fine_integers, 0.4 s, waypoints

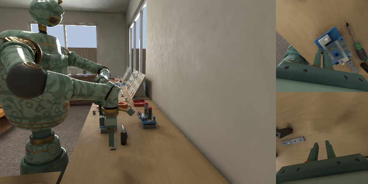R 415 -302 873, 0 0 -100, 5 -100 0, 24. L 338 65 864, -1 -1 -100, 70 -71 0, 8. Base. Camera 455 -958 1216, 11 97 -20, 99 -11 1
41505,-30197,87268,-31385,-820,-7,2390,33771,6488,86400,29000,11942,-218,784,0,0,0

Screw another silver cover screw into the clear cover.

41449,-30252,87334,-31424,-632,-53,2390,33776,6304,86248,31287,2579,-116,0,19,-15,-1
